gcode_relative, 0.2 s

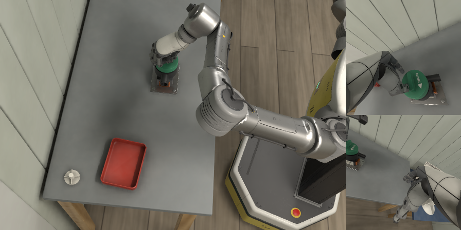R 533 -225 235, 0 0 -100, 100 0 0, 104, tips 9 -10 133, 25 112 135, 7 113 135, -11 113 131. L 666 116 137, 1 0 -100, -77 -64 -1, 20, tips 15 -27 134, 16 -80 135, 7 -47 80, -11 -43 71. Base. Camera 404 839 1245, 12 -44 -89, -92 -38 6

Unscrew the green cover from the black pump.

T2 G91 G1 X8.8 Y-15.0 Z0.8 A0.0 B0.1 C-1.7 S27.5
T2 M100 (thumb) -0.5 2.7 0.6
